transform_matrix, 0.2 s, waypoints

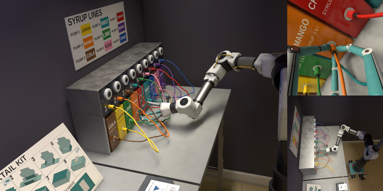R 768 -162 935, 95 0 -30, -30 0 -95, 10, tips 0 -18 198, 6 4 198, -8 4 198. Base. Camera 128 1101 1681, 40 -82 -41, -91 -39 -10
matrix: -0.001 -0.305 0.952 0.768 -1.000 -0.003 -0.003 -0.162 0.004 -0.952 -0.305 0.935; gripper: 0.010; thumb: 0.000 -0.018 0.198; index: 0.006 0.004 0.198; middle: -0.008 0.004 0.198
base: 0.000 0.000 0.000

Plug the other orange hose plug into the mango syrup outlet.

matrix: -0.002 -0.304 0.953 0.771 -1.000 -0.005 -0.004 -0.162 0.006 -0.953 -0.304 0.935; gripper: 0.027; thumb: 0.000 0.006 0.189; index: -0.023 -0.014 0.182; middle: 0.023 -0.013 0.182
